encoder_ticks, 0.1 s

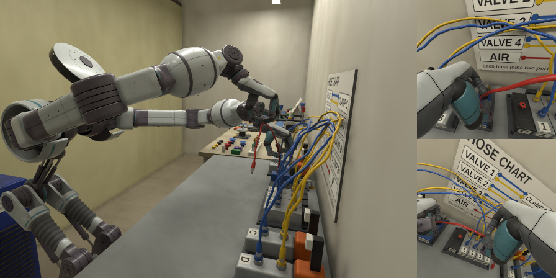R joints 144 19 -85 74 67 -84 60, 931 20 287, 8 -1 -100, 99 -8 8, 0, tips 24 47 134, 28 66 136, 9 56 79. L joints 121 40 -73 81 59 -66 76, 995 179 124, 19 -41 -89, -91 -41 -1, 7, tips 24 -39 133, 26 -78 136, 9 -54 90. Torso joints 280. Base. Camera 1027 -892 433, -30 93 -22, 95 32 1
3685,2261,1078,2892,2809,1093,2730,0,24,47,134,28,66,136,9,56,79,3429,2500,1216,2974,2715,1300,2917,7,24,-39,133,26,-78,136,9,-54,90,280,0,0,2048

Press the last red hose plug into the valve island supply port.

3685,2261,1078,2892,2809,1093,2730,0,25,55,130,29,57,131,9,56,79,3430,2500,1216,2973,2715,1299,2917,7,24,-38,133,26,-78,136,8,-54,93,280,0,0,2048
